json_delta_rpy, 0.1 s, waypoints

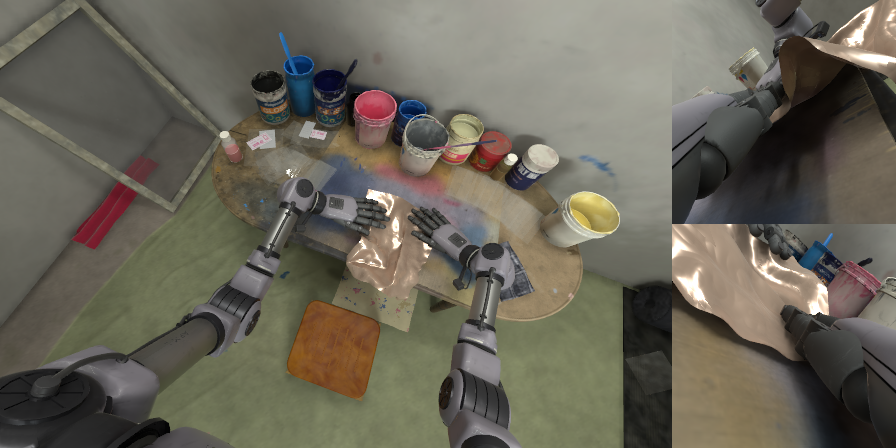R 614 -102 457, 20 33 -92, 45 80 39, 29, tips 56 104 75, 30 143 97, 5 153 102, -20 145 97, -45 124 84. L 547 118 497, 12 -37 -92, -29 87 -39, 29, tips 55 -104 75, 30 -143 97, 5 -153 102, -20 -145 97, -44 -122 85. Base. Camera 216 26 1247, 39 18 -91, 42 -91 0

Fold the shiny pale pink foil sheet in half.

{"right": {"position": {"x": -2.5, "y": -0.6, "z": -4.2}, "rotation": {"roll": -1.2, "pitch": 0.9, "yaw": 0.7}, "grip": 0.16, "thumb": {"thumb_x": 0.1, "thumb_y": 0.4, "thumb_z": 0.3}, "index": {"index_x": 0.0, "index_y": -4.4, "index_z": 3.8}, "middle": {"middle_x": -1.0, "middle_y": -5.0, "middle_z": 6.0}, "ring": {"ring_x": 0.0, "ring_y": 0.0, "ring_z": -0.8}, "little": {"little_x": 0.4, "little_y": 0.2, "little_z": 0.4}}, "left": {"position": {"x": 1.1, "y": 16.4, "z": -26.0}, "rotation": {"roll": 0.1, "pitch": -0.1, "yaw": 0.1}, "thumb": {"thumb_x": 0.1, "thumb_y": -0.4, "thumb_z": 0.2}, "index": {"index_x": 0.1, "index_y": 0.0, "index_z": 0.0}, "middle": {"middle_x": 0.0, "middle_y": 0.3, "middle_z": 0.1}, "ring": {"ring_x": 0.2, "ring_y": 0.0, "ring_z": 0.0}, "little": {"little_x": -0.4, "little_y": 0.0, "little_z": -0.1}}, "base": {"forward": 0.0, "left": -0.1, "turn_left": 0.0}}
